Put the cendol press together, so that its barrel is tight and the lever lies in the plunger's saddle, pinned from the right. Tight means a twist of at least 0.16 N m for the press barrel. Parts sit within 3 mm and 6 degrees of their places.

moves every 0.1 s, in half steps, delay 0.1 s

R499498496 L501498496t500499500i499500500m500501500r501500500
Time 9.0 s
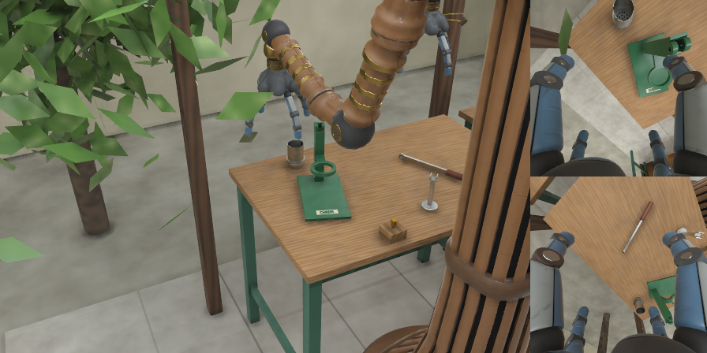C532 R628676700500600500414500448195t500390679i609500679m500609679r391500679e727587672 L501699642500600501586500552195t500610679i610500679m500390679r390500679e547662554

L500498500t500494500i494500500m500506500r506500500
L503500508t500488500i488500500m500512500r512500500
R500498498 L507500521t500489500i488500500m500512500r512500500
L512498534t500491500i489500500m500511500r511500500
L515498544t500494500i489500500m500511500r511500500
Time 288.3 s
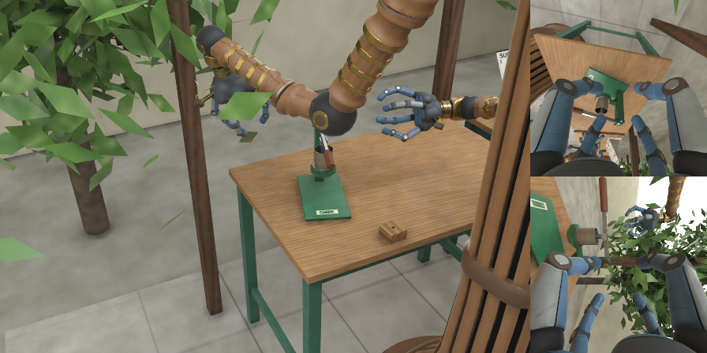C532 R588701652400501495495429570090t500445679i555500679m500554679r445500679e701652574 L476686619527595518405523522080t500550679i550499679m500450679r450500679e533643537

hold
hold
hold
hold
hold
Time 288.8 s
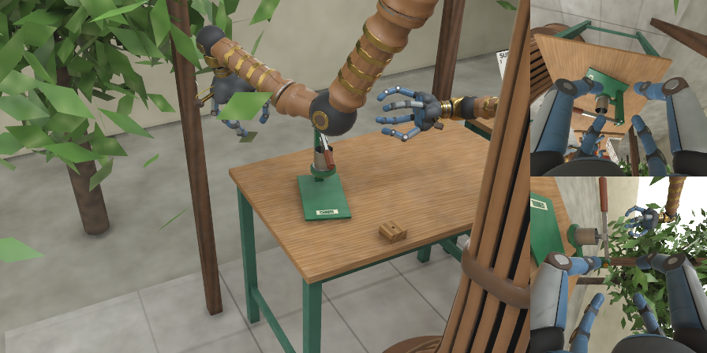C532 R588701652400501494495429570090t500445679i555500679m500554679r445500679e701652574 L476686619527595518405523522080t500550679i550499679m500450679r450500679e533643537

hold
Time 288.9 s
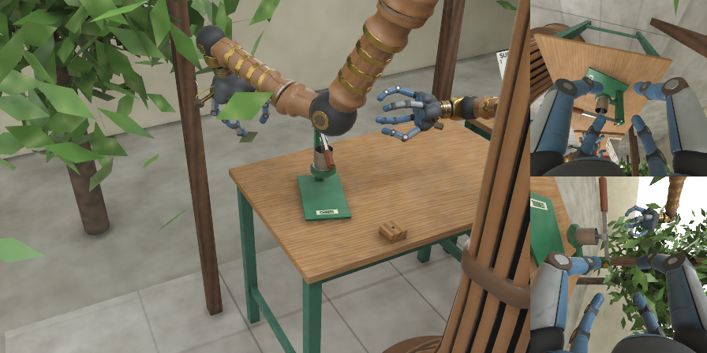C532 R588701652400501494495429570090t500445679i555500679m500554679r445500679e701652574 L476686619527595518405523522080t500550679i550499679m500450679r450500679e533643537

hold
hold
hold
hold
hold
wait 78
done
